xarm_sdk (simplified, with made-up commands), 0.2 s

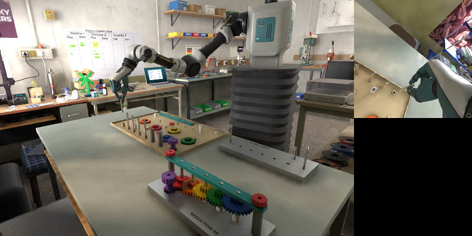R 588 -496 970, 0 0 -100, 96 -27 0, 0, tips 15 39 124, 17 57 125, 6 45 63, -10 43 57, -21 41 52. Base. Camera 1233 266 1160, -78 -55 -30, -56 83 -3
arm.set_servo_cartesian([587.5, -496.2, 969.6, 179.8, 0.0, 74.2])
arm.set_gripper_position(0)
arm.move_thumb(15.1, 38.5, 123.8)
arm.move_index(16.6, 57.0, 124.7)
arm.move_middle(6.3, 45.0, 63.4)
arm.move_ring(-10.0, 42.9, 56.7)
arm.move_little(-21.4, 41.1, 51.6)
base.move(0.0, 0.0, 0.0)

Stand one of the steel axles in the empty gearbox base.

arm.set_servo_cartesian([591.7, -477.5, 1000.4, 179.9, -0.1, 73.7])
arm.move_thumb(16.0, 44.8, 121.7)
arm.move_index(17.4, 51.0, 122.7)
arm.move_middle(6.3, 45.0, 63.3)
arm.move_ring(-10.1, 43.2, 56.5)
arm.move_little(-20.9, 40.9, 52.2)
base.move(0.2, -0.2, 0.0)
